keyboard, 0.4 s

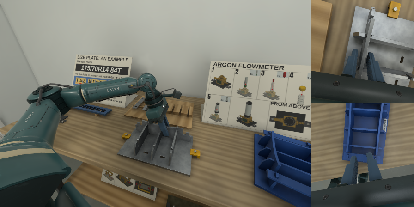R 378 192 166, 11 93 35, 95 0 -31, 20. L 45 327 377, 36 93 -12, -31 0 -95, 20. Base. Head 34 28. Camera 367, 0 48 88, 100 0 0

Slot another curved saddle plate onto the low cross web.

L> r44
